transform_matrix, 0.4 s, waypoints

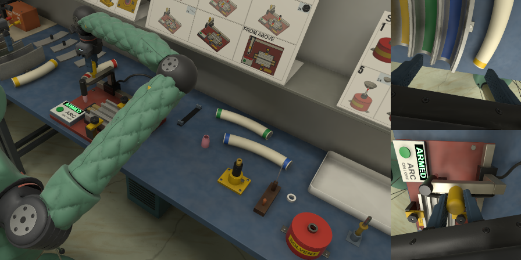R 620 186 203, 0 0 -100, 95 31 0, 28. L 507 652 167, 0 0 -100, 0 -100 0, 110. Camera -112 -808 992, 62 40 -68, 60 -79 8
right matrix: -0.310 0.951 -0.001 0.620 0.951 0.310 0.000 0.186 0.000 -0.001 -1.000 0.203; gripper: 0.028
left matrix: 1.000 0.000 -0.002 0.507 0.000 -1.000 -0.001 0.652 -0.002 0.001 -1.000 0.167; gripper: 0.110

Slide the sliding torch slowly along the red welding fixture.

right matrix: -0.309 0.951 -0.001 0.621 0.951 0.309 -0.004 0.183 -0.004 -0.002 -1.000 0.203; gripper: 0.022
left matrix: 1.000 0.000 -0.002 0.507 0.000 -1.000 0.000 0.652 -0.002 0.000 -1.000 0.167
